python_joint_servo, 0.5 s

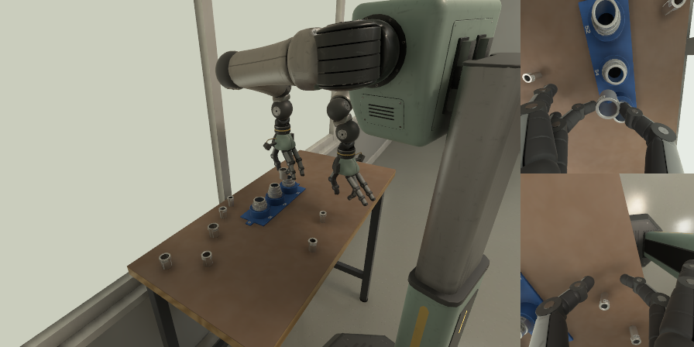R joints 77 23 -119 124 -68 -28 10, 284 -98 86, -2 0 -100, -100 0 2, 38, tips 0 -29 145, 23 103 129, 0 27 146, -23 103 129. L joints 84 6 -106 81 -73 -2 -14, 503 -6 143, -2 1 -100, 100 1 -2, 30, tips 0 25 145, 23 -79 145, 0 -22 146, -23 -78 145. Torso joints 933. Base. Camera -272 716 645, 71 -55 -44, -63 -77 -5
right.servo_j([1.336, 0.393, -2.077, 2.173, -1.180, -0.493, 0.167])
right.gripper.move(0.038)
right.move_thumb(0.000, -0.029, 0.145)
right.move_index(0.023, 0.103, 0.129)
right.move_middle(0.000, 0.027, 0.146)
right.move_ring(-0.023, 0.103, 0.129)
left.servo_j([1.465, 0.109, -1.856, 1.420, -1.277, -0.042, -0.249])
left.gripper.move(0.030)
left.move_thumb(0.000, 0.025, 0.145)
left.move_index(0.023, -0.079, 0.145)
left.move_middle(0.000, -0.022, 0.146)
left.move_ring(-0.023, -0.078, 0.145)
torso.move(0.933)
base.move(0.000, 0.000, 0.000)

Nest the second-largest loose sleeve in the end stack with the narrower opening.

right.servo_j([1.338, 0.391, -2.075, 2.175, -1.184, -0.491, 0.173])
right.move_middle(0.000, 0.027, 0.147)
right.move_ring(-0.023, 0.104, 0.129)
left.servo_j([1.468, -0.145, -1.957, 1.042, -1.210, 0.106, -0.343])
left.gripper.move(0.015)
left.move_thumb(0.000, 0.016, 0.142)
left.move_index(0.023, -0.079, 0.144)
left.move_middle(0.000, -0.008, 0.142)
torso.move(0.932)
